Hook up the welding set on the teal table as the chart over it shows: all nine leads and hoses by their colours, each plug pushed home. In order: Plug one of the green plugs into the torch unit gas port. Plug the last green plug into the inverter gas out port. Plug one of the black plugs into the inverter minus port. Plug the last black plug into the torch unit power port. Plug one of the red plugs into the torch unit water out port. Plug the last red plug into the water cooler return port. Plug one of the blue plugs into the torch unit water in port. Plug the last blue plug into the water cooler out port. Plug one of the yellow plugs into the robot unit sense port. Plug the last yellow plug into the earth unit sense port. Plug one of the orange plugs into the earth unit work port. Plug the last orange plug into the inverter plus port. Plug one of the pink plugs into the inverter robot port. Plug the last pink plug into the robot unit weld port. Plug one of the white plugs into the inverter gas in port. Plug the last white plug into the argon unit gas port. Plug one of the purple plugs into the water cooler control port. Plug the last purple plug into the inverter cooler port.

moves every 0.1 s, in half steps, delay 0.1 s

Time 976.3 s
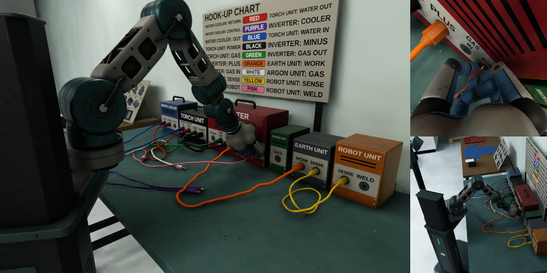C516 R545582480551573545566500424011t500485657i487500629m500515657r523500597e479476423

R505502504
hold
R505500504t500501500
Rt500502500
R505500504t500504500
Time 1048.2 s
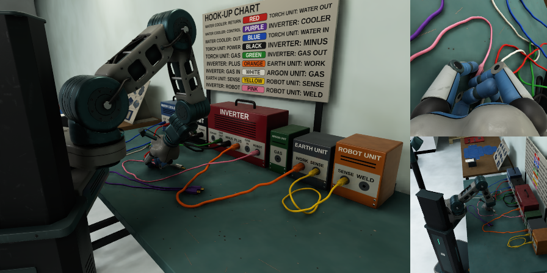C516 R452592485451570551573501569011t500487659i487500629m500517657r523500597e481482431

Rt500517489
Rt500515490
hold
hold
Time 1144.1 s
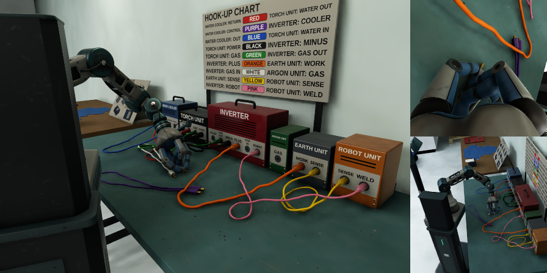C516 R479592474544572447423500436011t500487656i488500629m500517658r524500597e409500483

hold
Rt500492500m500506500
Rt500492498
Rt500493498
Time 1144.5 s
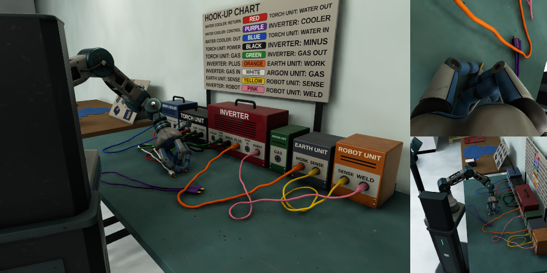C516 R479592474544572447423500436013t500485656i488500629m500518658r524500597e409500483

Rt500496500m500506500
Rt500500501m500505500
Rt500502502m500504501
Rm500501501
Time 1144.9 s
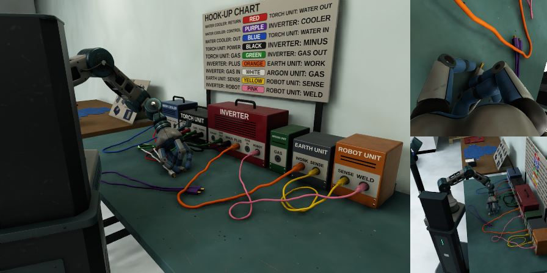C516 R479592474544573447423500436027t500479655i488500629m500525657r524500597e409500483

Rm500495500
Rm500495500
Rm500495500
Rm500495500
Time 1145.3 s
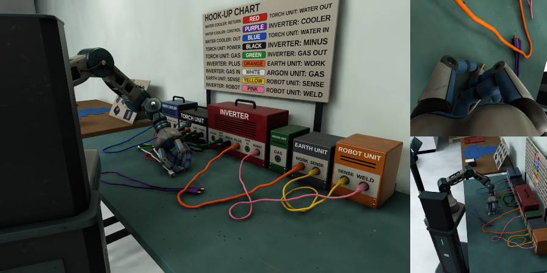C516 R479592474544572447423500436022t500481656i488500629m500521658r524500597e409500483

hold
Rm500497500
Rm500500501
R499498504m500503500
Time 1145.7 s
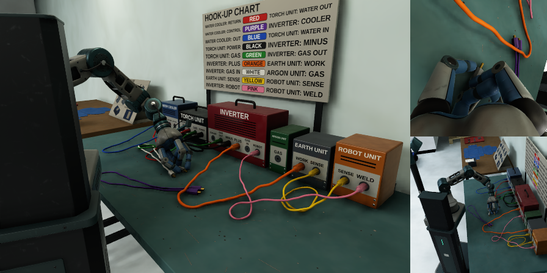C516 R479592474544572447423500436019t500481656i488500629m500519658r524500597e409500483

R495492509m500506500
R491484513
R487482515t500499501m500502500
R487482515t500498501
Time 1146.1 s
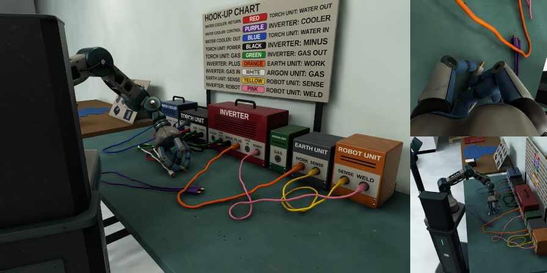C516 R478590476544572447423500436024t500480656i488500629m500524658r524500597e408498484

R487482515t500498501m500499499
R492486512
R495494506m500499500
hold
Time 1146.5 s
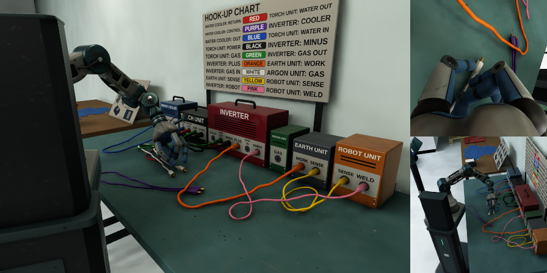C516 R475587478544573447423500436025t500479657i488500629m500523657r524500597e406497484

hold
hold
R507502493499500499500
R512506484497498497500
R513512482494496495500
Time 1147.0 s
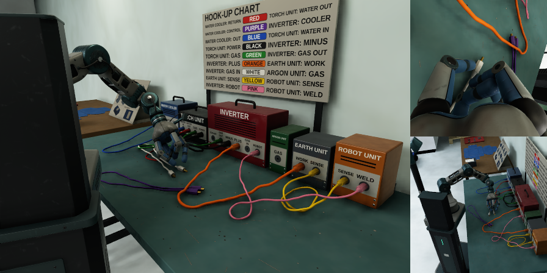C516 R476587478544572446423500436025t500478657i488500629m500522658r524500597e406497484

R509516490491494492500
R504518496491494492500
R501518496493496493500
R501516496496498496500
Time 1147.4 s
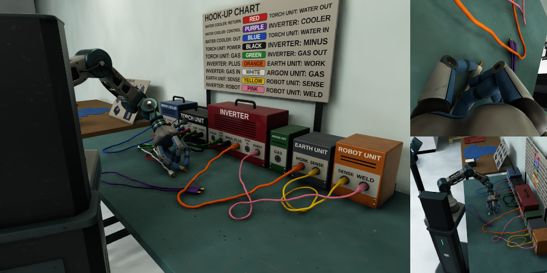C516 R478590475550567444425500434025t500478657i488500629m500522658r524500597e407502486

R500512500
R501508501
R500504500
hold
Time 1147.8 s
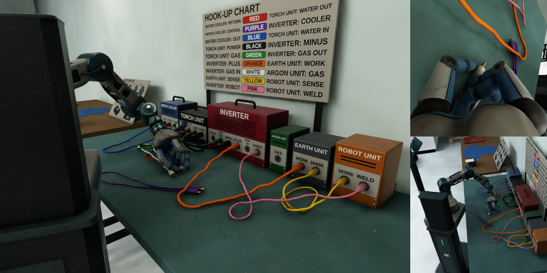C516 R478592475551565444426500433025t500478657i488500629m500522658r524500597e407503487

hold
Rt500508500m500491498
Rm500490496
Rt500506500m500490496
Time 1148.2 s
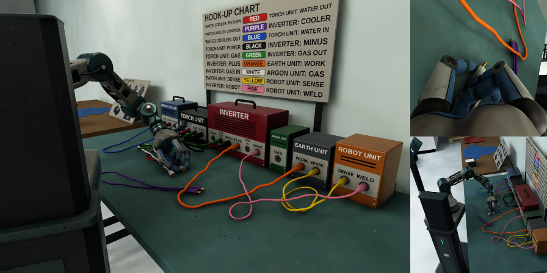C516 R478592475551565444426500433017t500482657i488500629m500519657r524500597e407503487

Rt500503500m500489495
Rt500504499m500488494
Rt500506499m500489495
Rt500508498
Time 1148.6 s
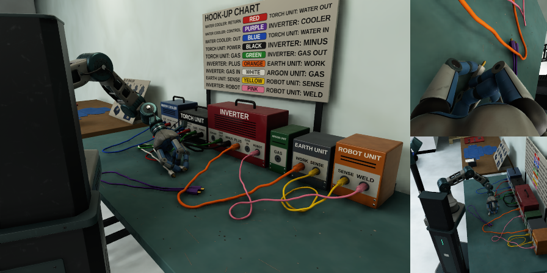C516 R478592475551565444426500433012t500484658i488500628m500516656r524500597e407503487

Rt500509497
Rt500510495m500489494
hold
hold
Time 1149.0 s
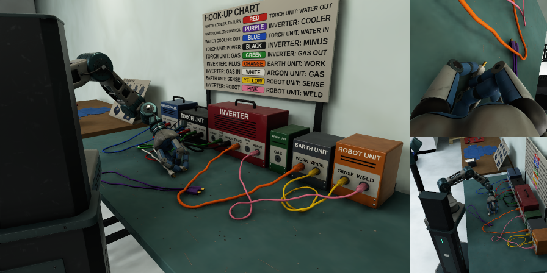C516 R478592475551565444426500433012t500486659i488500629m500516657r524500597e407503487

hold
hold
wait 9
R504488496
R508474491500498500500
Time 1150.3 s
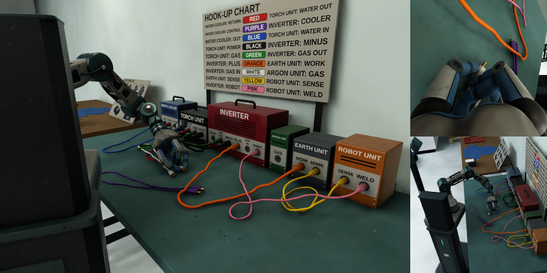C516 R478592475551565444426500433012t500486658i488500629m500517656r524500597e407503486

R519460485500494500500
R527454479501490501500
R535454472501486501500
R542458468501482501500
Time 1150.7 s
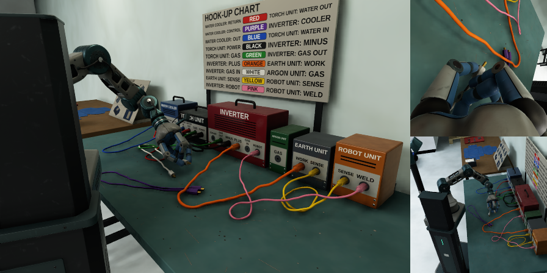C516 R482584472553566447429500429011t500486658i488500629m500517656r524500597e407497483

R548464465503482503500t500500498
R553470464502482504500
R555480463502480504500t500501497
R556480464503480503500t500506496
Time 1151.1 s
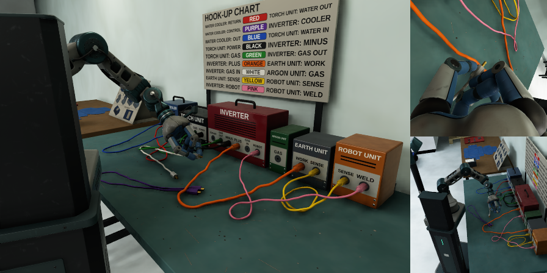C516 R493577465558568455439499421012t500482658i488500629m500513655r524500597e410489473

R555482466503480503500t500511495
R555484469501482501500t500515495
R551492470501484501500e519492463
R545494473501486501500e516496466
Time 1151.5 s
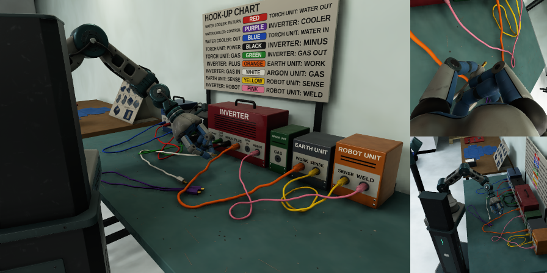C516 R504574459562569464450499413011t500485658i488500629m500515655r524500597e414484465

R537496479501490501500t500502500
R529498486501494501500t500502499
R518500492
Rt500506496
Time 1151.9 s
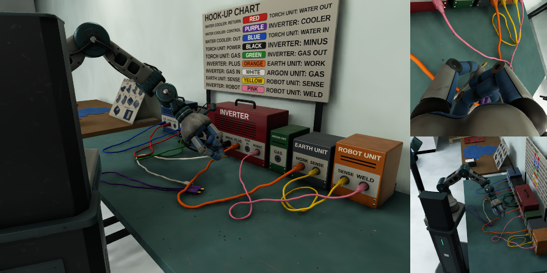C516 R512574454563571468456500410012t500483659i488500629m500514655r524500597e418484460

Rt500509494
Rt500512493
hold
hold
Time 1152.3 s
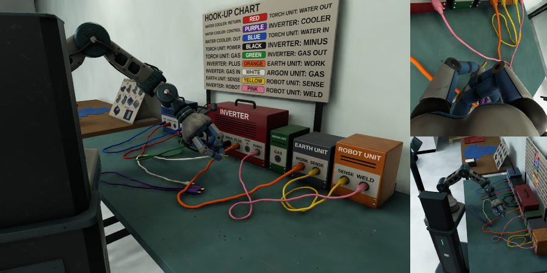C516 R512574454563571469456500410011t500485657i488500629m500515656r524500597e418484460

hold
hold
hold
hold
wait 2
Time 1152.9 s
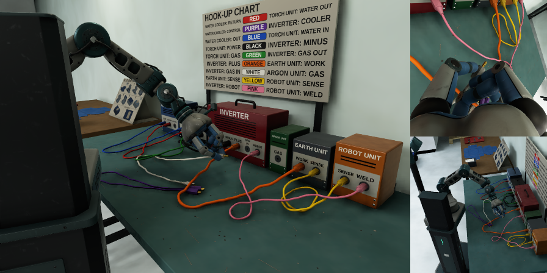C516 R512574454563571469456500410011t500485657i488500629m500516656r524500597e418484460

hold
R517498499
R534496498500496500500
R539498495501484501500
R534496495501470501500
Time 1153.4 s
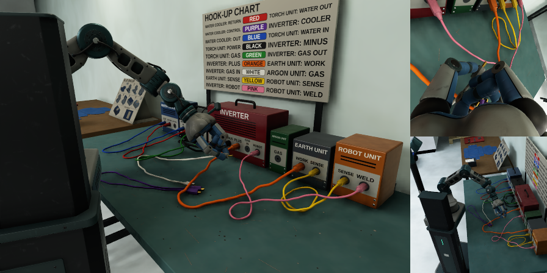C516 R517573454565571472460500408011t500485657i488500629m500516656r524500597e421484459

R528494493500464500500
R530494497500462500500e512480462
R530498500501462501500e519478466
R531496501501462501500e524480467
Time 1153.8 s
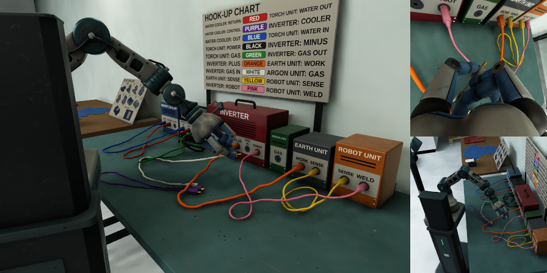C516 R523572454569571486481499402011t500485657i488500629m500516656r524500597e422482454

R530496503501462501500e525486469
R530496505501462501500e528488471
R529500512501466501500e530496478
R528502522503472500500e533500490
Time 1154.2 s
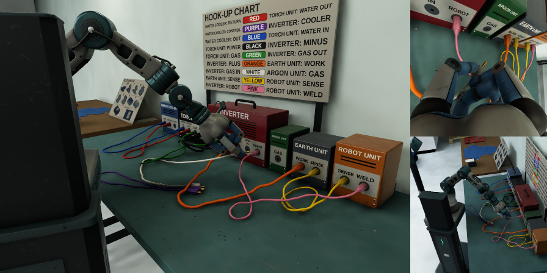C516 R529572456569572505507499400011t500485657i488500629m500516656r524500597e428479448

R521506537503482500500e532502507
R513510549501488501500e524504518
R500510557500480503500e518504513
R492510554499468501500
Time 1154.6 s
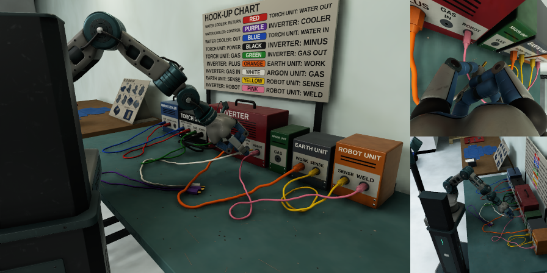C516 R532574466567573516523500403011t500485657i488500629m500516656r524500597e434479450

R487510550500462503500
R486512549499462504500
R487514547499464504500
R490516545500466503500
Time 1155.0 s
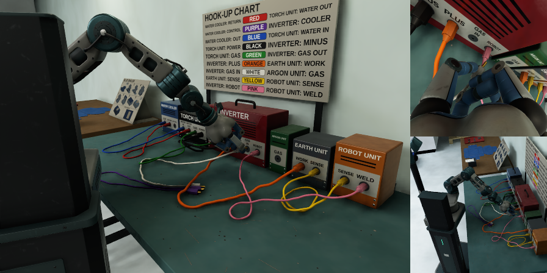C516 R530576475560574530545500411012t500485657i488500629m500516656r524500597e436481449

R495516539500470503500
R500518533499474501500
R508516524499484501500
R509514516
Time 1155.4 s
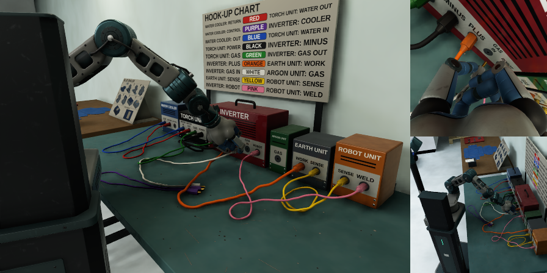C516 R529580484552575541562500421012t500486657i488500629m500516656r524500597e441484449

R506508508501498501500
hold
hold
hold
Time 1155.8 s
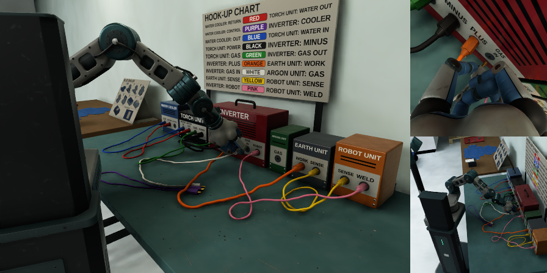C516 R530581485551575542563501422012t500486657i488500629m500516656r524500597e443486449

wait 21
R506502502497500500500
R512504505496500502500
R515504508496500504500
R512504508
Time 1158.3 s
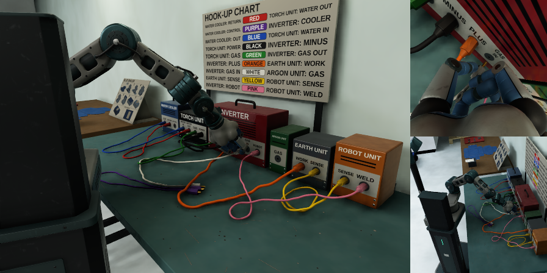C516 R531581486550576541563500422012t500486657i488500629m500516656r524500597e444487450

R509502505499500501500
R506500505497500500500
hold
hold
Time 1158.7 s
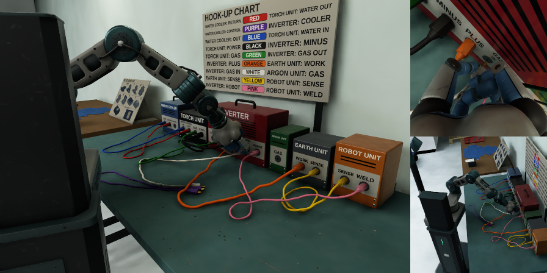C516 R533582487549578539563499422012t500485657i488500629m500516656r524500597e446487452

R500500500
hold
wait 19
R501498501
hold
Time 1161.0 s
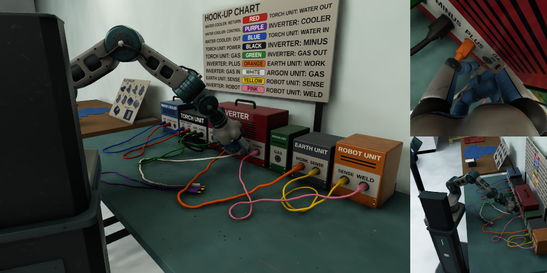C516 R533582487549578539563499422012t500485657i488500629m500516656r524500597e446487452

R503498503
R503500503
R506500505
R506500505
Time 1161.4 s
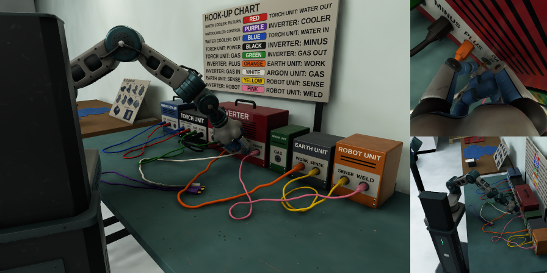C516 R534582488549578539563499422012t500485657i488500629m500516656r524500597e446488452

R504500504
hold
hold
R506498502
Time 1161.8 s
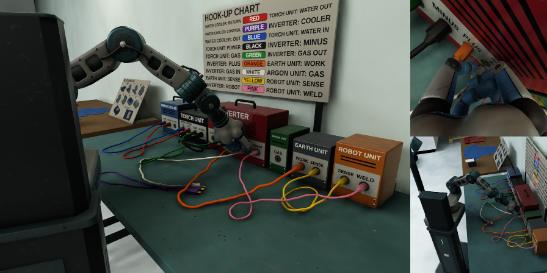C516 R534582488549578539563499422011t500485657i488500629m500516656r524500597e447488453

R510496506
R512496508
R512496508t500501502
R510502506t500502502
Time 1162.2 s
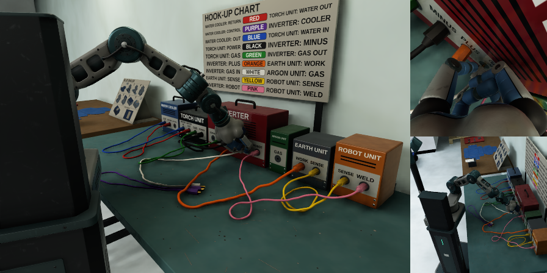C516 R536581489549578539563499422012t500485658i488500629m500516656r524500597e448488454

R507502507t500504501
Rt500508498
R503498508t500511495m500492496
Rt500512493
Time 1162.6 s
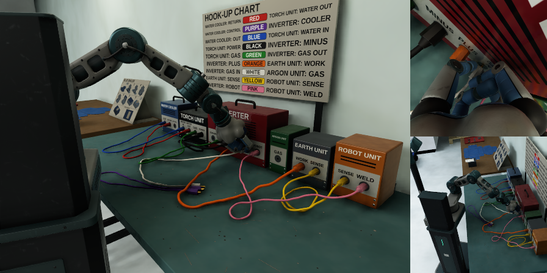C516 R536581489549578539563499422011t500483661i488500629m500514655r524500597e448489454

hold
Rt500503497
R503498505t500505496
R502500504t500506495
R500500503t500509494
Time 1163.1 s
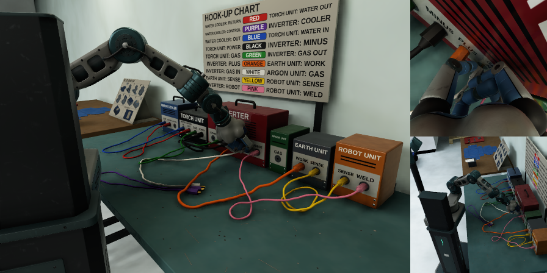C516 R537581489549578539563499422012t500483659i487500628m500514655r524500597e448489454

Rt500512493
Rt500514493
hold
hold
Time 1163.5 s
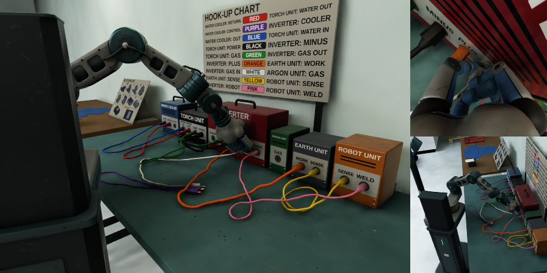C516 R536581489549578539563499422011t500484657i487500628m500515655r524500597e448489454

Rt500491499m500505499
Rt500493498
Rt500493498m500505499
R501500501t500492501i500500499m500505500
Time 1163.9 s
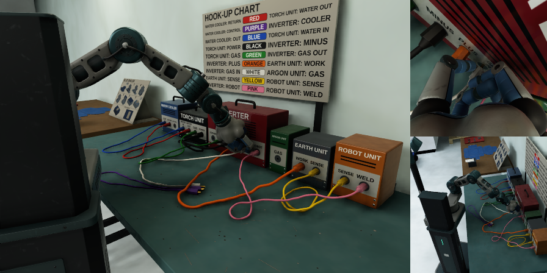C516 R536581489549578539563499422020t500479655i487500628m500519654r524500597e448488454

Rt500491503i500500499m500504500
Rt500493505
Rt500500503m500501500
Rt500506502
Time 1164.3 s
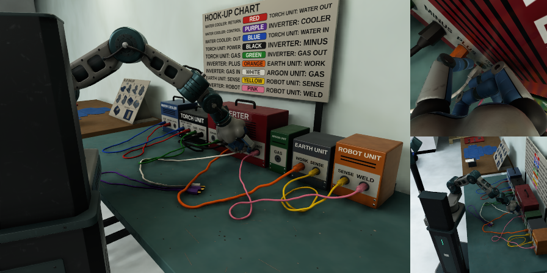C516 R537581489550578539563499422030t500474658i487500628m500523654r524500597e448488453

Rt500508501
Rt500507499
R499502504t500501498
Rt500497497
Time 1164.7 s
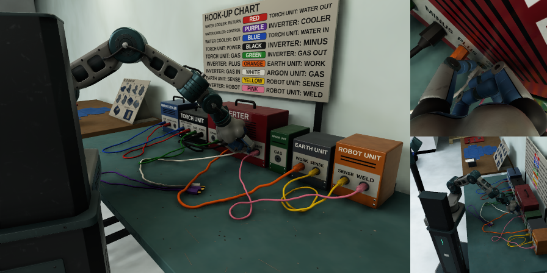C516 R537581489550577539563499422023t500481658i487500628m500523654r523500597e448489453

Rt500493498
R494500500t500496499
R486498495t500500501
R477500490500498503500t500501502
